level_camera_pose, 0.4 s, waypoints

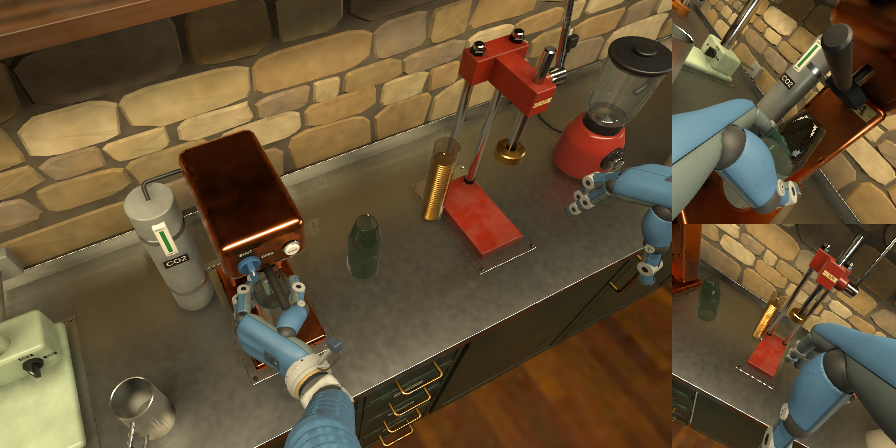R 535 776 532, 0 100 0, -45 0 89, 154, tips 26 -17 196, 37 167 198, 7 168 200, -22 168 194. L -134 938 525, 6 26 96, 100 0 -6, 44, tips 27 -37 197, 37 -108 199, 7 -105 199, -22 -117 193. Camera 1048, 0 81 59, 100 0 0
R634694383500600500455500589154t500500500i500500500m500500500r500500500 L467734381506526596600500494044t500500500i500500500m500500500r500500500

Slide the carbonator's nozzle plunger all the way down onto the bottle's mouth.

L466735381505527596600501495099t500525501i500471501m500469500r500479500
